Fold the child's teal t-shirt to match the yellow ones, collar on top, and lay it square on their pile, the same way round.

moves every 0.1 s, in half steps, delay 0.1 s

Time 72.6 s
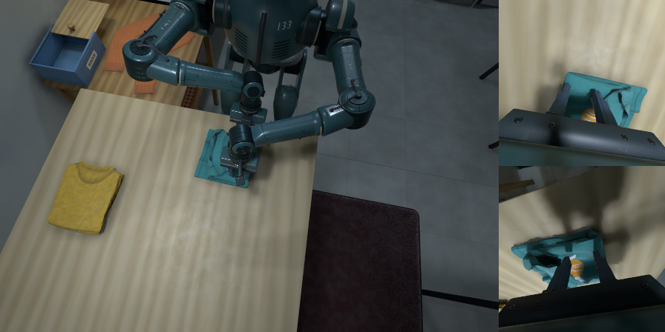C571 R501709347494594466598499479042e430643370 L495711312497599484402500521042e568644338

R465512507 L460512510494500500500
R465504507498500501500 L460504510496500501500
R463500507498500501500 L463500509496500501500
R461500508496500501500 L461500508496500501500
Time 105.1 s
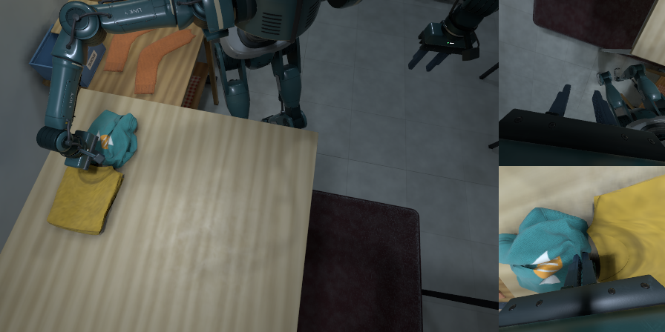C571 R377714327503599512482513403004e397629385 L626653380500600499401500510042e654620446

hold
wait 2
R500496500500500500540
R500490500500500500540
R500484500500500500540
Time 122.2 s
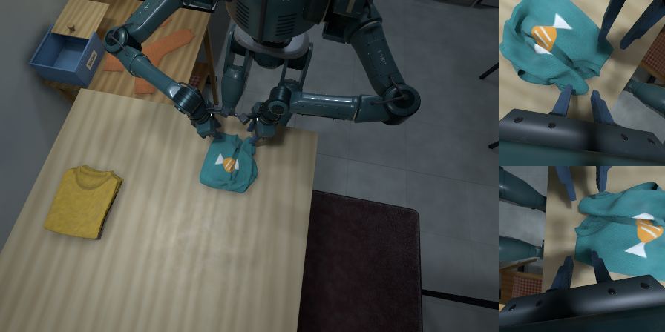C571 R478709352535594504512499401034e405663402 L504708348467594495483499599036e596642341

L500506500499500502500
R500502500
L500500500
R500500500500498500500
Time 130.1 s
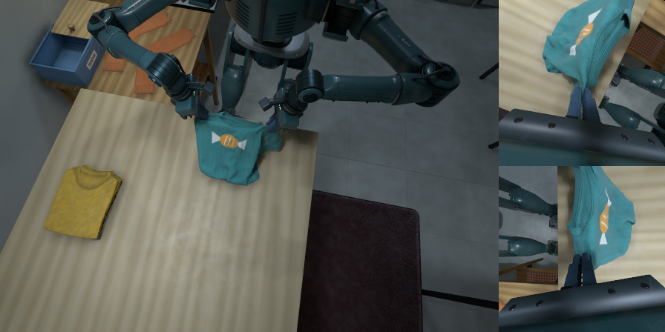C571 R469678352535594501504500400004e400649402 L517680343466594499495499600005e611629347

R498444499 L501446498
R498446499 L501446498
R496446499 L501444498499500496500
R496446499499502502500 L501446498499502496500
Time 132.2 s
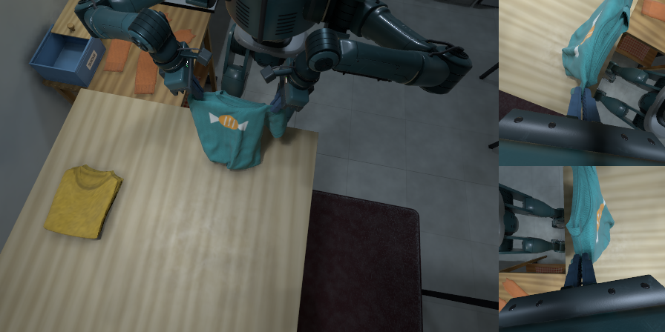C571 R469651351532595501502500400004e402633397 L517652343469595501497498600005e608616347

R502480501 L499482504
R502478501e502476499 L499478504
R502478501 L497476503e495482503
R502482501e499474504 L497482503
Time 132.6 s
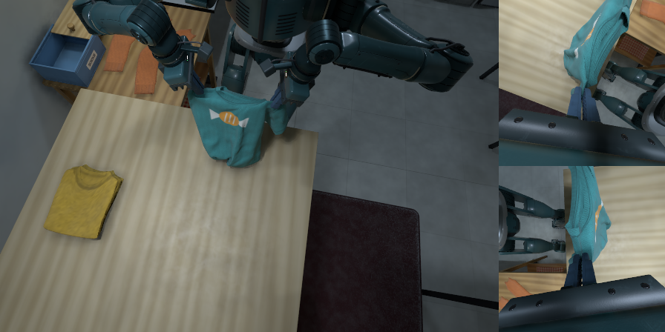C571 R469647351531595500501500400004e402630396 L517648343470595500497499600005e607614347

R502488501 L498490501
L500496500
L500498500
hold
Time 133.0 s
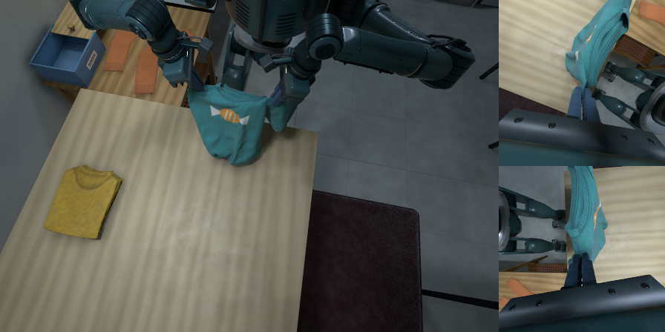C571 R470644352531595500501500400004e403627396 L517646344470595500497499600005e606612348

hold
hold
hold
R500496500e499490502 L500496500
R500486500e499480504 L500486500e500486500
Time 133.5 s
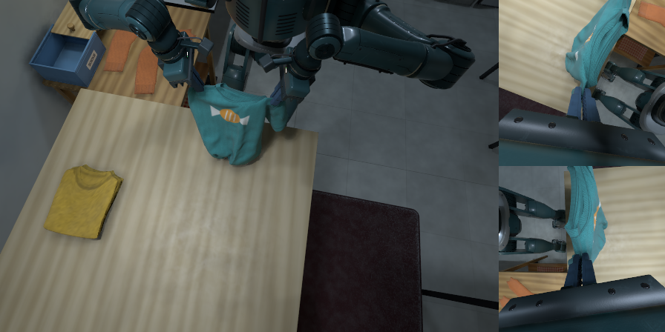C571 R470644352531595500501500400004e403627396 L517646344470595500497499600005e606612348

R498470499e499470502 L502472501e502472501
R498458499e500460500 L502458501e502460501
R500448500e502452499 L500448500e500452500
R500448500e501452498 L500448500e498452499
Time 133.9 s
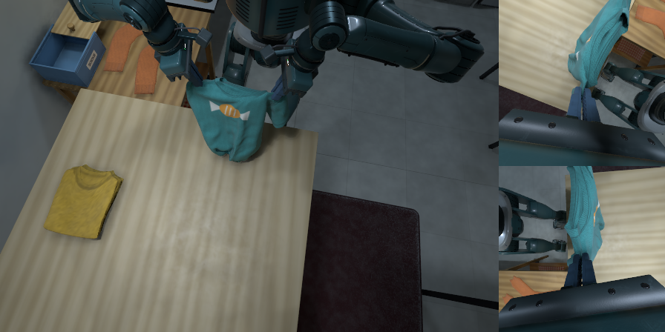C571 R470637351532595500501500400004e403621396 L517639344470595500497499600005e606607348

R500450500e500452500 L500450500e500454500
R500458500e499456502 L501456498e502456501
R500460500e499460502 L501460498e502458501
R498460499e499460502 L502462501e502460501
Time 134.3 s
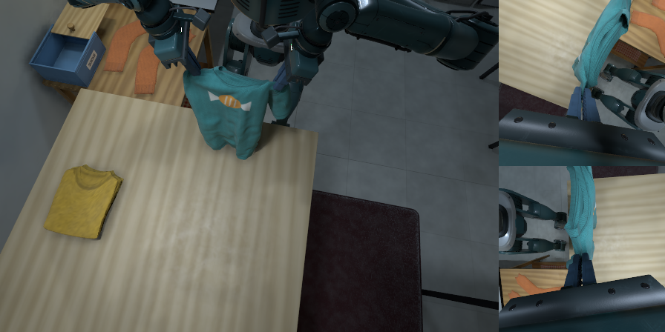C571 R470626351532595500501500400004e403608396 L517628344470595500497499600005e606595348

R498462499e499462502 L502462501e502462501
R500464500e499464502 L500462500e500462500
R500462500e500464500 L500462500e500462500
R500462500e500464500 L500464500e500464500
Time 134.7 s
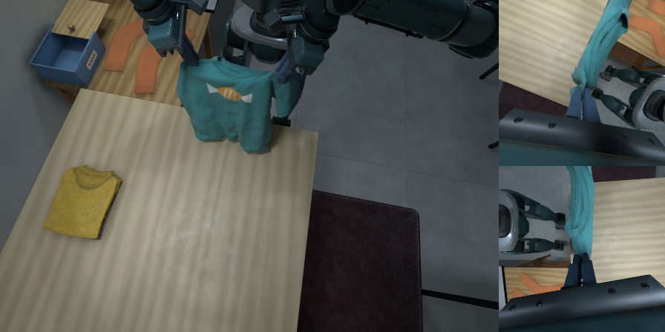C571 R470619351532595500501500400004e403602396 L517621344470595500497499600005e606589348

R499472502e498468501 L502472501e502468499
R499486502e495478503 L502486499e504478499
R498496499
L500500500
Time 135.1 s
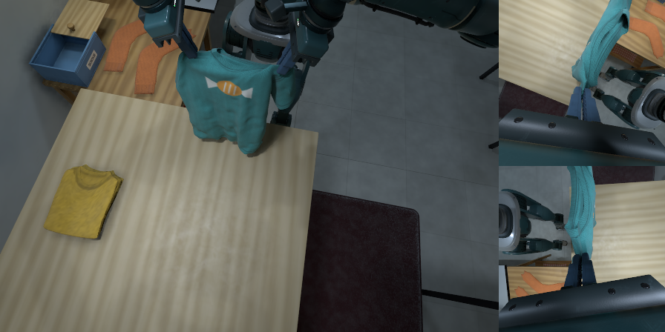C571 R470614352531595500501500400004e402596396 L517616344470595500497499600005e606582348

hold
hold
hold
hold
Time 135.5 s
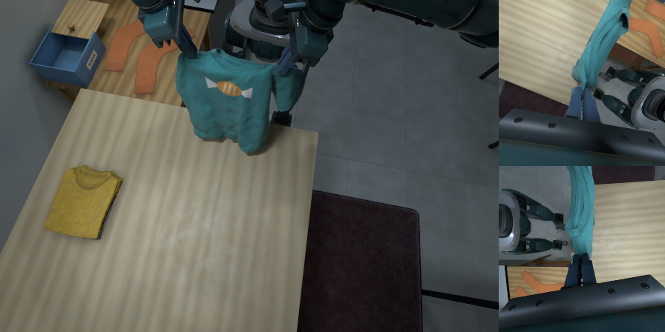C571 R470615351532595500501500400004e402596396 L517616344470595500497499600005e606582347

hold
hold
hold
hold
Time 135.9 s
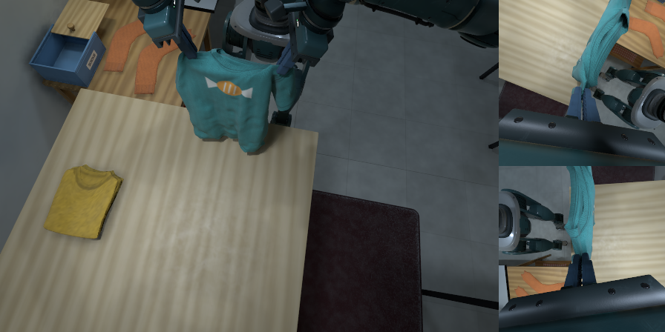C571 R470614351531595500501500400004e402596396 L517616344470595500497499600005e606582347

hold
hold
hold
hold
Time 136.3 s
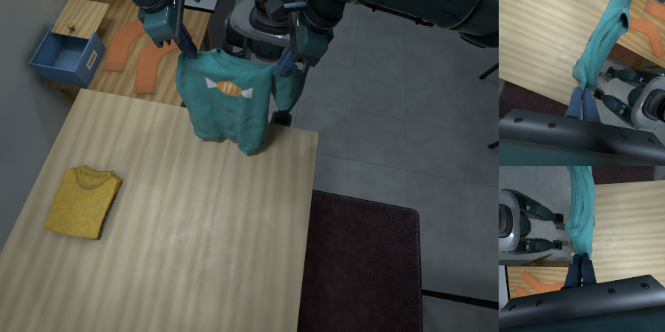C571 R470614351531595500501500400004e402596396 L517616344470595500497499600005e606582347

hold
hold
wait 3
R501498502 L501498502
R502494507 L502494507
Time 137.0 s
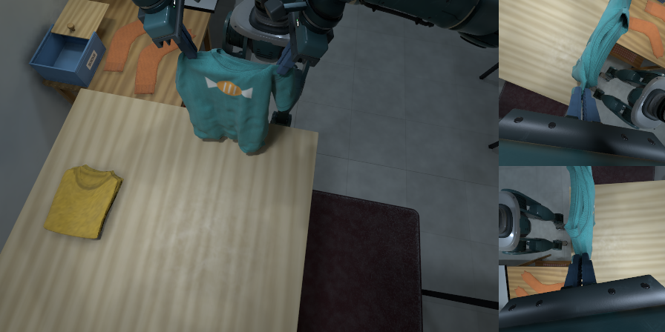C571 R470614351531595500501500400004e402596396 L517616344470595500497499600005e606582347

R507486514 L505486514
R509482519 L508480519
R511478528 L509476527499500502500
R514476535500500500500 L510476534
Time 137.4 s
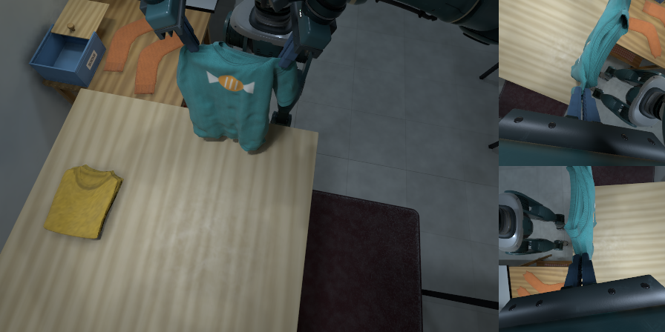C571 R471612355531595500501500400004e402595397 L518613347470595500497499600005e607581348

R514482541 L510484542500502500500
R513490547502500501500 L511492544503502497500
R510498550504502501500 L510498548505504495500
R509500552505504503500 L512500551505504495500
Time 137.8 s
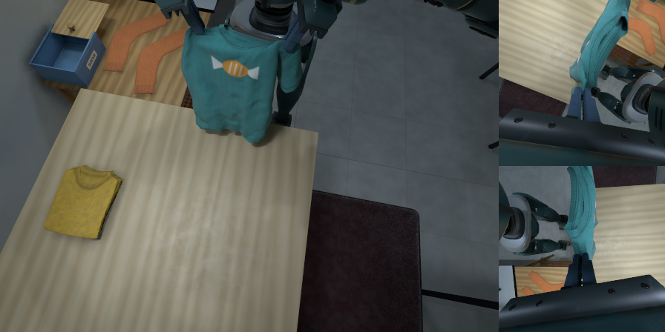C571 R474608364531595500501500400004e401593398 L520610356470595501498498600005e608579350

R511500553507504504500 L511502553505504495500
R511500553507504504500 L511502553505504495500
R511502554506504502500 L511502553505504495500e498486506
R509504554506502502500 L511502553505504495500
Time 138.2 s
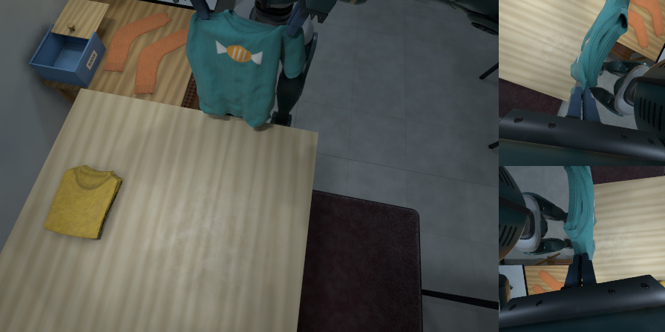C571 R476609375529596503498504400004e400591400 L522611367473596505501495600005e608577350

R509504554505502503500 L511502553505504495500
R510504548505504503500 L510504548505504495500
R510504542506504502500 L508504541505504497500
R506504533e497490510 L506504533505502497500
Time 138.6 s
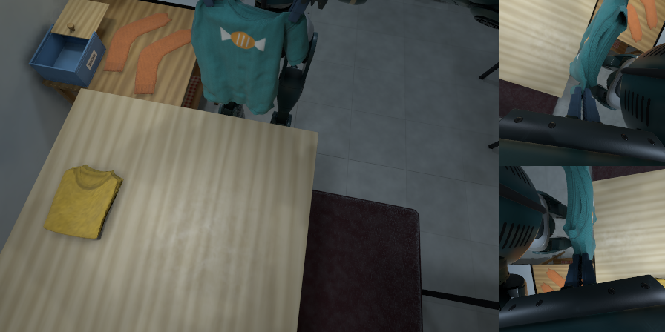C571 R478610385527596506495507400004e399590402 L524611377476597509503491600005e608575351

R503502521504500501500 L505502522
R501500513 L503500513
R502500507 L501500504500502500500
hold
